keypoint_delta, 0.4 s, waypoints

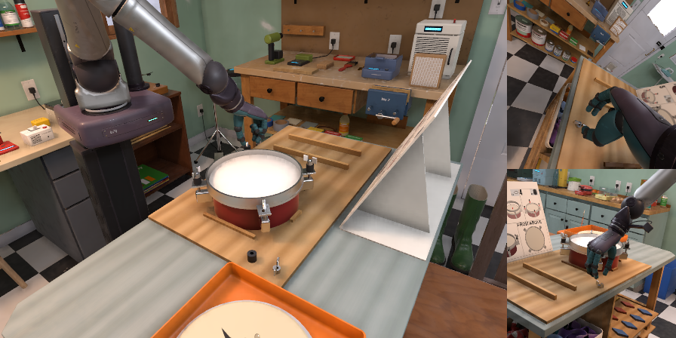R -29 407 873, 0 100 0, 78 0 62, 28, tips 15 25 124, 24 69 125, 6 68 125, -10 40 66, -21 39 60. Base. Camera 469, -2 50 87, 100 5 0

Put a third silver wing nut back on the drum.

R497519499504500503497500496t500502500i500499500m500499500r500500501l500500500 B500500500
